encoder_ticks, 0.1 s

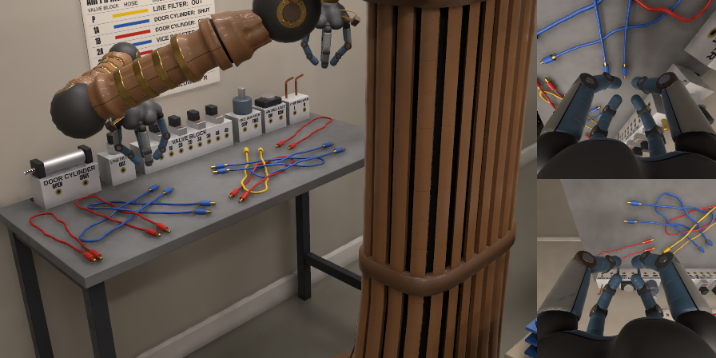R joints 70 61 -72 125 70 -115 -1, 570 -367 275, 11 1 -99, 70 71 8, 33, tips 0 -26 178, 26 0 179, 0 26 179, -26 0 179. L joints 55 67 -92 103 69 -85 -65, 674 231 108, 5 -13 -99, 39 91 -10, 33, tips 0 26 179, 26 0 179, 0 -26 179, -26 0 179. Torso joints 384. Base. Camera -836 1109 766, 69 -60 -40, -67 -74 -4
2843,2748,1234,3471,2841,736,2033,33,0,-26,178,26,0,179,0,26,179,-26,0,179,2669,2807,1000,3221,2837,1076,1311,33,0,26,179,26,0,179,0,-26,179,-26,0,179,384,0,0,2048

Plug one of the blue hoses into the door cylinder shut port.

2843,2748,1234,3471,2840,736,2033,33,0,-26,178,26,0,179,0,26,179,-26,0,179,2664,2804,985,3214,2822,1074,1312,33,0,26,179,26,0,179,0,-26,179,-27,0,179,384,0,0,2048
